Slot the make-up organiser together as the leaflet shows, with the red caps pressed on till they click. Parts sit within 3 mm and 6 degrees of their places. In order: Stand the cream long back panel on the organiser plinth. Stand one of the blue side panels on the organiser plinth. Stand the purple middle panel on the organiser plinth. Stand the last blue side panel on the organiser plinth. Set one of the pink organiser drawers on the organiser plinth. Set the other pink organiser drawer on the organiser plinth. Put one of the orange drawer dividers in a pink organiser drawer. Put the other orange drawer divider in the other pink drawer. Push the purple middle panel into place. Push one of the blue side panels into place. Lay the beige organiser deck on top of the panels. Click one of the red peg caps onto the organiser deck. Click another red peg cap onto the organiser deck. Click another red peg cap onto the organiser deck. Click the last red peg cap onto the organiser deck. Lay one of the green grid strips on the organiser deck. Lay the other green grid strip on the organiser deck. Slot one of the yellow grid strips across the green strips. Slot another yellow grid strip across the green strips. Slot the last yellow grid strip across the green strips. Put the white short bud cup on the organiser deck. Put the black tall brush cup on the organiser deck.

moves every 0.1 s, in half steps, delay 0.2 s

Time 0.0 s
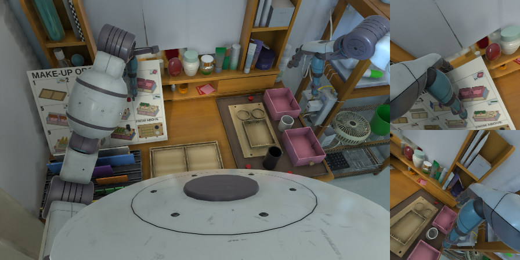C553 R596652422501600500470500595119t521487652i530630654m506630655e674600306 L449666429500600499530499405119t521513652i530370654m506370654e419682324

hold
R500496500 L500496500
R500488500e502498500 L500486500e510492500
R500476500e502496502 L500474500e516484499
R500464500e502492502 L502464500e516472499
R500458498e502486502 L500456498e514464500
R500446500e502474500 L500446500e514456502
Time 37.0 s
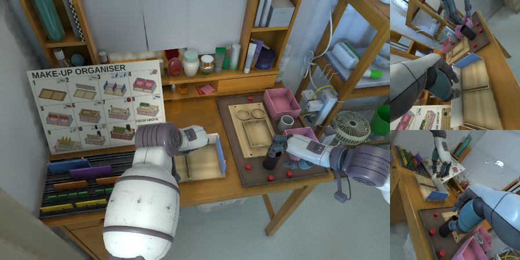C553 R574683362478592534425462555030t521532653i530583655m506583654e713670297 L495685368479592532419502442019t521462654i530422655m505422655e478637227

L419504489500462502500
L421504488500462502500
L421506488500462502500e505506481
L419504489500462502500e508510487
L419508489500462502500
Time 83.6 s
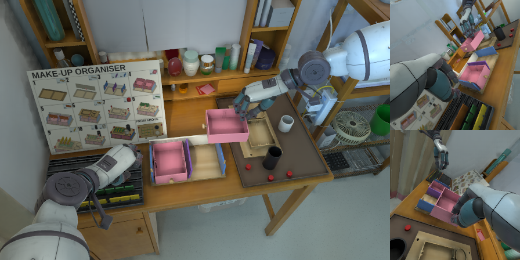C553 R546673394478598498403478490000t521549653i529567655m506569654e685582383 L463677347510593536447535423018t521461653i529423654m505423654e462606204

R451510475498464500500 L587478537491534497500e500522563
R454512477500468500500 L587478537491534497500e501520569
R462514480502474500500 L587476537491534497500e504522574
R473518484500486500500 L587478537491534497500e509524578
R484518490500494500500 L584482533491532497500
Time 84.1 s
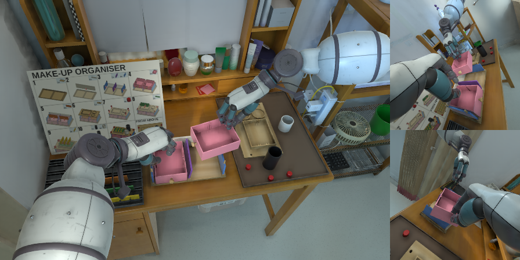C553 R534675388479597491410477463000t521550654i529567656m506569654e675595381 L484671355520595526428532439018t521461653i529423654m505423654e462610216

L576484530492528499500
L561490525494522499500
L541496518496516499500
L524500510498510498500
R500500498
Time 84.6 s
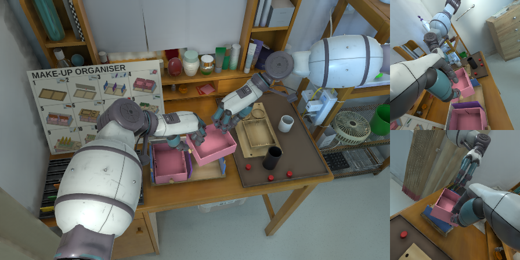C553 R532677386480597491412478458000t521550654i529567656m506569654e669599380 L504667362526596514415529457018t521461653i529423654m505423654e465616235

L502500500
hold
hold
hold
L502520498504500499500
L502540498508500499500
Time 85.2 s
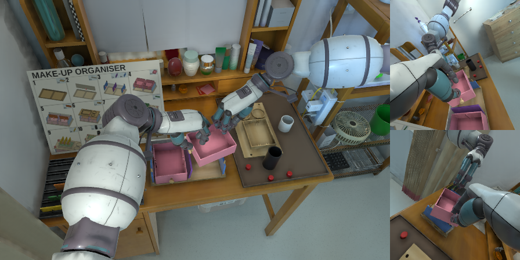C553 R532677386480597491412478459000t521550654i529567656m506569654e669599380 L506667363526596513414529459018t521461653i529423654m505423654e466617238

L501554496508500499500e508520489
L500554498508500499500e508518489
L500548498
L502538500t500497500m500502500
L500520500t500494500i500504500m500505500
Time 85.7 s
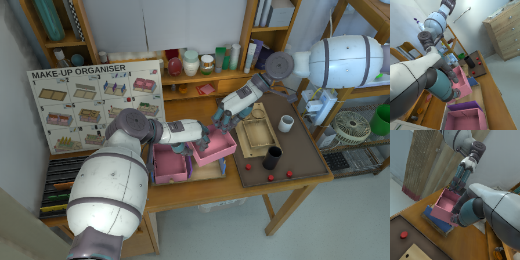C553 R532677386480597491412478459000t521550654i529567656m506569654e669599381 L506677363527594518414532461018t521461653i529423654m505423654e468621236

L500508500
R500500500 L500502500t500495500m500505500
Lt500495500i501504500m500505500
Lt500495500i501504500m500505500
Lt500495500m501500500
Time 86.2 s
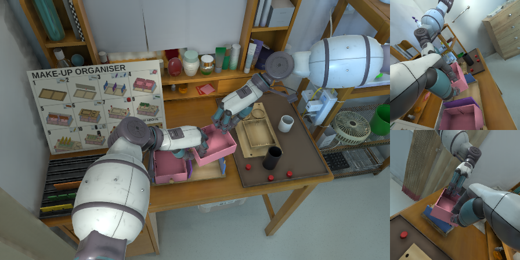C553 R532677386480597491412478459000t521550654i529567656m506569654e669599381 L506683363528594519414533461007t521455653i529426654m505428655e469624237

Lt500496500i500504500
Lt500499499i499500500m500503499
Rt503514495i500488496m500495498 Lt501494497i499504498m500506498
Rt501505499i500496499m500498500 Lt501487495i499508497m500508497
Rt500499500i499500500m500501500 Lt502483494i500511496m501508497
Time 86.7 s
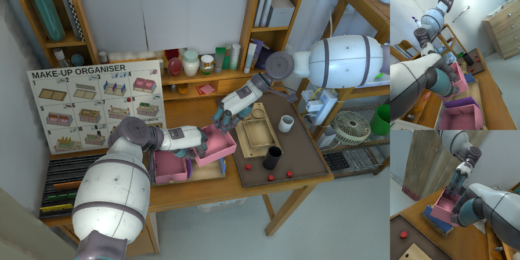C553 R532678386480597491412478459000t521550654i529567656m506569654e669599381 L506683363528594519414533461001t521451654i530430655m506429655e469624237

Ri499500500
Rt500499499i500501499m500501499
hold
Rt500497500i500503500m500503500 Lm500507496
Rt500492500i500507499m500507500
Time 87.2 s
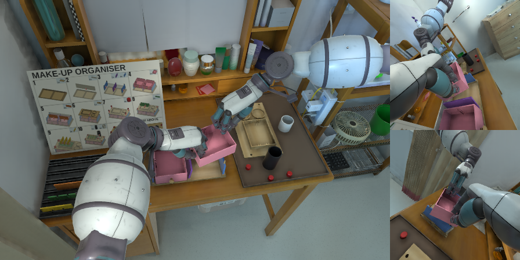C553 R532677386480597491412478459002t521548653i529570656m506571655e669599381 L506683363527594518414533461000t522450653i530431654m506431655e469624237

Rt500491500i500509499m500509500
Rt500494500i501505499m500506500
Rm500501500
Ri501499500
Ri500499500m500497500
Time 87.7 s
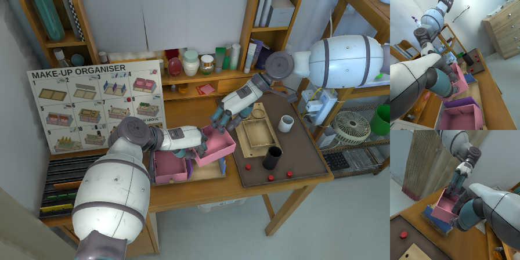C553 R532677386480597491412478459018t521540653i529578655m506579654e669599381 L506683363527594518414533461000t522450653i530431654m506432655e469624237

Ri500499500
R500498500t500501500
R500496500
R500492500
R500476500
R504462497500502500500 L502498500502498500500
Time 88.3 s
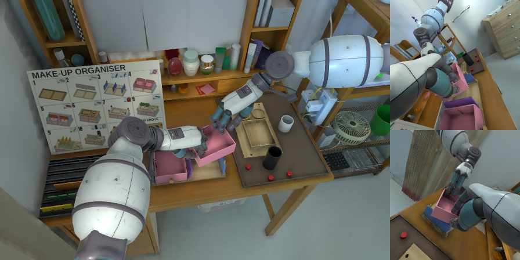C553 R532677386480597491412478459016t521540653i530576655m506577654e669599381 L506683363527594518414533461000t522450653i530431654m506432655e469624237

R522464488500510502500 L506492497502494500500
R543480475501522504500e566456508 L509488494500488500500
R552492469503532506500e574440508 L513488492498478500500
R548496470503534508500e557420511 L515488492498470500500
R536502474501526506500e526422510 L511496492500474500500
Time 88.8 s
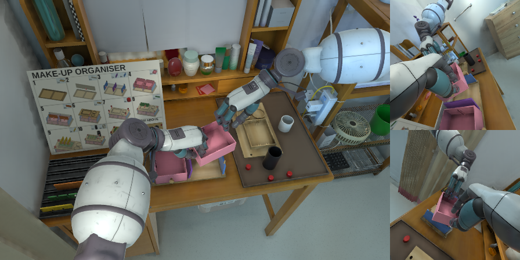C553 R536671384478597493409477466016t521540653i530576655m506577654e677592382 L507682362526594520416533457000t522450653i530431654m506432655e469623234

R521502478499516504500e511444506 L505498495502482498500
R511502478498510502500e531522493 L504498497502488498500
R516508485498510500500e557590477 L506502497500488500500
R524508496500514502500e558590472 L508500497500488500500
R524498496503516504500e550562474 L510490498502486500500
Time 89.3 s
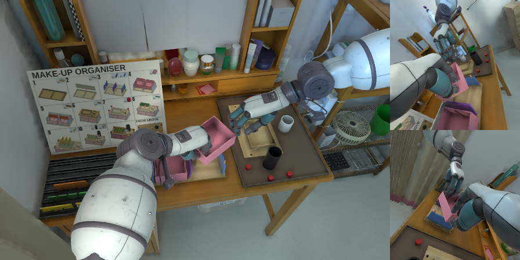C553 R544670377473596500405473486016t521540653i530576655m506577654e687579383 L509680361522595524426532441000t522450653i530431654m506432655e467620226

R525506482503520504500 L509496494500480500500
R531512477504524501500e560586458 L509500492500476498500
R535510476505528503500e561588452 L511496494500472498500
R538510474505532505500e559592442 L515496493500470500500
R544514471507534505500 L517496491500468500500
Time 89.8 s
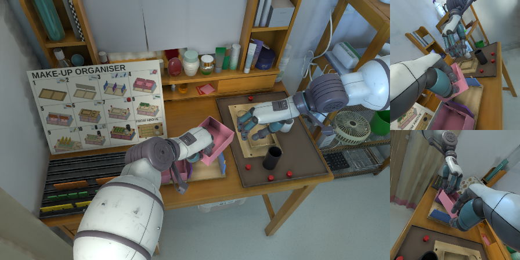C553 R551672374472596507404471504016t521540653i530576655m506577654e705605373 L512680360518595526438532428000t522450653i530431654m506432655e464616220

R546514470507536503500 L519496491500466498500
R546516468507538503500 L521498491500466498500e514522473
R543518467509540503500 L521500493500466498500e529554469
R542520469509538503500 L519500493500464500500
R538520472508536501500 L515500493500462500500
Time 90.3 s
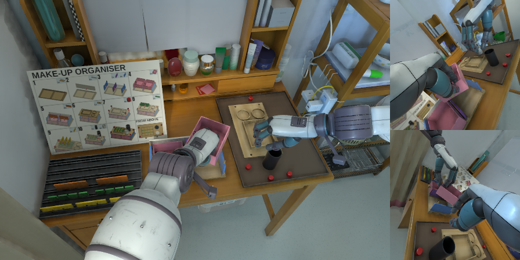C553 R562675369472594519411467530016t521540653i530576655m506577654e716624358 L516679358511595529460531414000t522450653i530431654m506432655e464615215

R532518475508532501500e506552450 L515498493500462500500
R525518480506522499500 L517502493500462500500
R516518485504514499500 L515504493500462500500
R507512493 L513506494498466500500
L511508494498472500500
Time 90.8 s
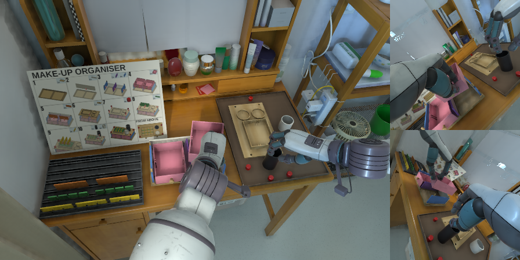C553 R572679363477592532424462553016t521540653i530576655m506577654e720638344 L520679357502595530491530405000t522450653i530431654m506432655e476633208

L508508497500478500500
L504510497500486502500
L502506498498494502500t500485495m500506498
hold
hold
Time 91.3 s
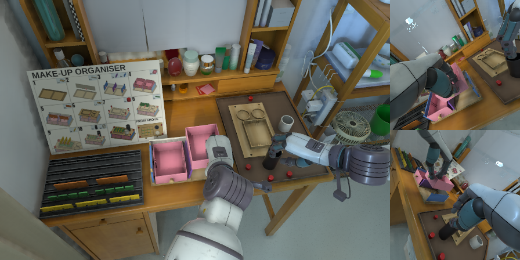C553 R572680362478592533426462555016t521540653i530576655m506577654e720640342 L522680355496595530513530406000t522450653i530431654m506432655e489647206

hold
hold
hold
hold
L504510501499502504500
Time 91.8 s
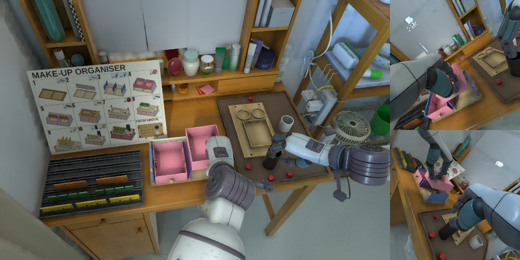C553 R572680362478592533426462555016t521540653i530576655m506577654e720640342 L522681355496596529514529405000t522450653i530431654m505431655e489648206

L507520503499504508500
L507534503499504506500
L502546502e510510498
L500552500e513512494
L500552498e517514493
L500544500e517512493
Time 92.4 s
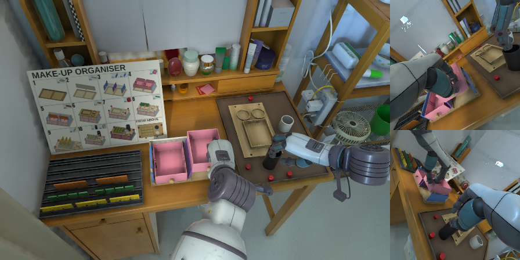C553 R572680362478592533426462555016t521540653i530576655m506577654e720640342 L523687356493596528510529405000t521449653i530431654m505431655e491650207

L500534500e514510496
L500516500e508504499
Le502502500
hold
Lt502486495m501507496
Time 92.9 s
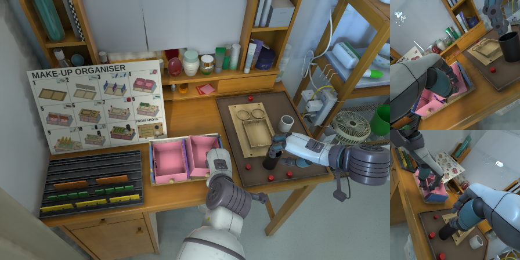C553 R572680362478592533426462555016t521540653i530576655m506577654e720640342 L523698356493596528510529405000t520449653i530431654m505431656e494652206

hold
hold
hold
L498500500501500496500
L496500499504500489500
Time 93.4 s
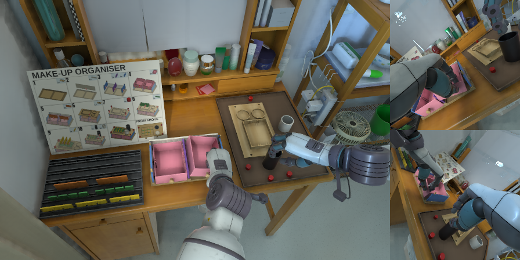C553 R572680362478592533426462555016t521540653i530576655m506577654e720641342 L523698356493596528510529405000t521449653i530431654m506431655e494653206

L494502499507500483500
L493504497508500476500
L493504497510500474500
L493502497509500478500
L496502499506500485500
